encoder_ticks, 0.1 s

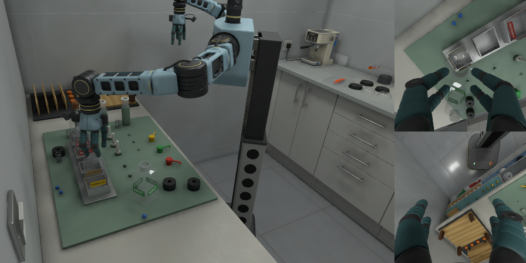R joints 155 85 -130 126 -71 107 133, 340 -331 379, 0 0 -100, 0 100 0, 112, tips 19 -66 131, 19 66 131, -19 66 131, -19 -66 131. L joints 78 82 -86 83 -91 83 -82, 441 524 196, -1 1 -100, 10 -99 -1, 38, tips 19 27 131, 19 -27 131, -19 -28 131, -19 27 131. Torso joints 831. Base. Camera 28 1307 736, 9 -87 -48, -99 -14 6
3812,3013,568,3487,1243,3263,3556,112,19,-66,131,19,66,131,-19,66,131,-19,-66,131,2938,2976,1072,2996,1010,2989,1113,38,19,27,131,19,-27,131,-19,-28,131,-19,27,131,831,0,0,2048

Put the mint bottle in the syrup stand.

3813,3014,569,3488,1243,3264,3557,112,19,-66,131,19,66,131,-19,66,131,-19,-66,131,2941,3137,1089,3174,1024,3004,1129,39,19,27,131,19,-27,131,-19,-27,131,-19,28,131,831,0,0,2048
